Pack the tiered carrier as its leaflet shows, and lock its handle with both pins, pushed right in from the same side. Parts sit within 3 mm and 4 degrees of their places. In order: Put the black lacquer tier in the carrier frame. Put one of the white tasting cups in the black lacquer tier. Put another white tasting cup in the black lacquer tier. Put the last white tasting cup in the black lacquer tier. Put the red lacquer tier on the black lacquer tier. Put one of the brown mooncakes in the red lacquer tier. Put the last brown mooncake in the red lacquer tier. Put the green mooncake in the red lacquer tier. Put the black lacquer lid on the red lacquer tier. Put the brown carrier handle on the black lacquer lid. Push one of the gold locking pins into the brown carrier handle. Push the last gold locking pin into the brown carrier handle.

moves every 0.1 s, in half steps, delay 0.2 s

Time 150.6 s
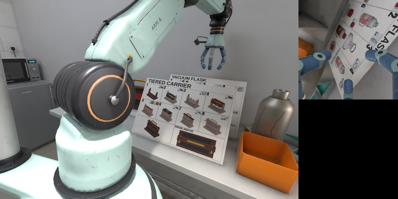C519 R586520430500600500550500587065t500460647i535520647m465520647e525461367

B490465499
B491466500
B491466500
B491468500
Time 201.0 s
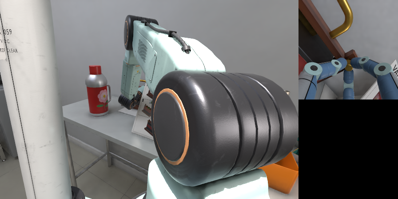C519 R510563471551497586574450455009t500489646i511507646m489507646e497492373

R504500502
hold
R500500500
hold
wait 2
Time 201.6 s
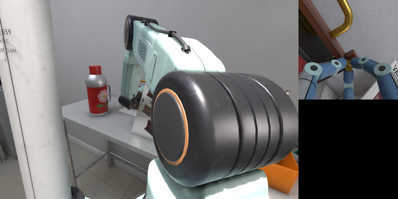C519 R510563471550497586574450455009t500489646i511507646m489507646e497492373

hold
hold
Rt500506497i490495495m509497496
Rt500502499i496498498m504499499
Rt500499500i501500500m499500500
Ri501501500
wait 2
R500502500
R500504500m501500500
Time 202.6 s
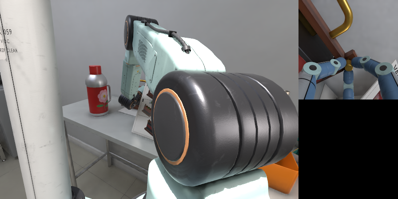C519 R510563471551497586574450455012t500487646i512508647m488508646e497492373

Rt500497500i502501500m498502500
R500502500t500490500i507504500m492505500
R499502498i508504500m491505500
R496502493t500494500i505502500m495502500
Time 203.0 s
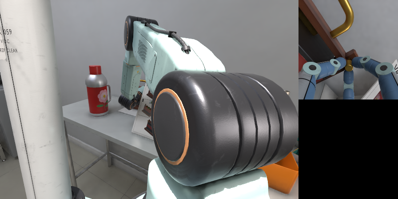C519 R510564471551497586574450455014t500486646i513508646m487508646e497492373

R493500488
R490500483
R488500479
R491500484
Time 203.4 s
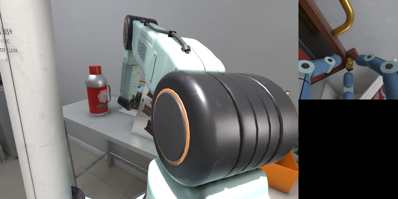C519 R509564470550497586574450455028t500478646i519511646m481511646e496492373

R496500493
hold
hold
R480488498
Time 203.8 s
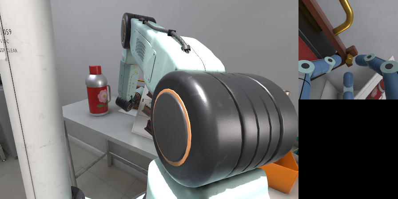C519 R507564467550497586574450455028t500478646i519511646m481511646e495491372

R459474496t500493500i506503500m494503500
R441448498t500482500i515509500m484509500
R434426499
R446400499
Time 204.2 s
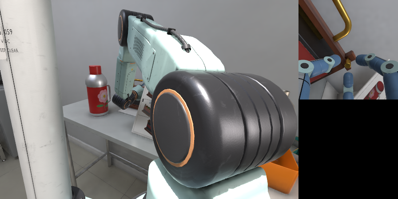C519 R502560466550497586574450455034t500475646i521512646m479512646e493489371

R466394501502496503500
R485418502503482517500i502501500
R500450500501468530500
R511458496495464535500
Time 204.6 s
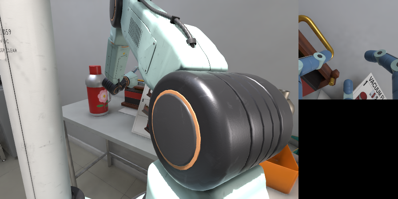C519 R491538467545499589579454459064t500460646i534520647m465520646e492473361

R517452493489466532500
R520454491481466532500
R523464491475468533500
R523470491470470532500
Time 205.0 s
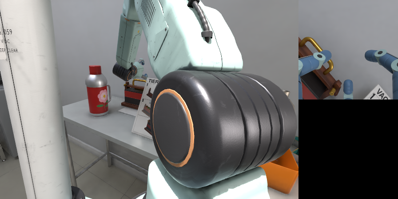C519 R493529466520514597596475484064t500460646i534520647m465520646e505456351

R524474493463472528500
R525478492456476524500
R527480491452482517500
R524484493458490508500
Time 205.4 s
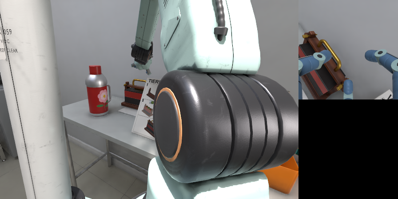C519 R497525464497536593600493506064t500460646i535520647m465520646e514447342

R510490497476494502500
hold
R498500501498500501500
hold
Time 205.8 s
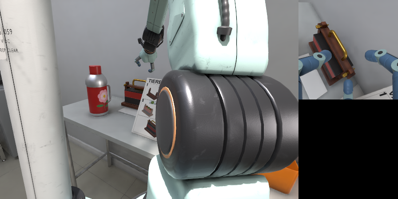C519 R500522463488556582599501514064t500460646i535520647m465520646e520444337

hold
hold
hold
hold
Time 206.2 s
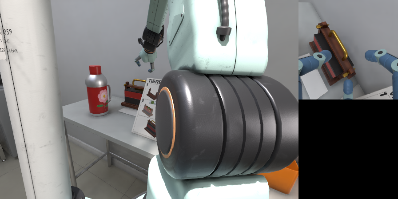C519 R500522463488557582599502514064t500460646i535520647m465520646e520444337

hold
hold
hold
hold
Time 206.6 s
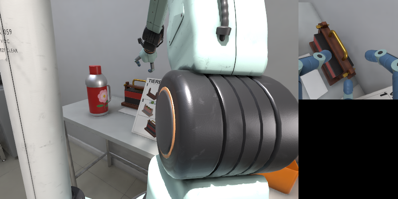C519 R500522463488557582599502514064t500460646i535520647m465520646e520444337

done
